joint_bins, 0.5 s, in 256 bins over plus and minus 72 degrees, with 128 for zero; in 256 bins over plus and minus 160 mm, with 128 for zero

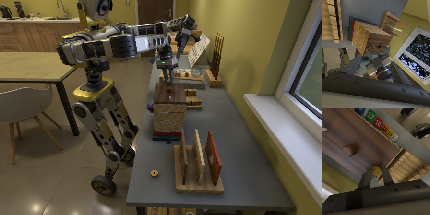R joints 102 12 -99 94 -91 85 18, 447 -2 248, 19 -8 -98, -88 43 -21, 29. L joints 90 48 -74 92 -55 73 62, 474 96 366, -3 -73 -68, 33 -65 68, 82. Torso joints 434. Base. Camera 662 -853 653, -25 80 -55, 96 29 0

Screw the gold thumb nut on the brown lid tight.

133 125 123 141 111 127 121 0 129 124 127 124 125 123 134 191 128 128 128 128
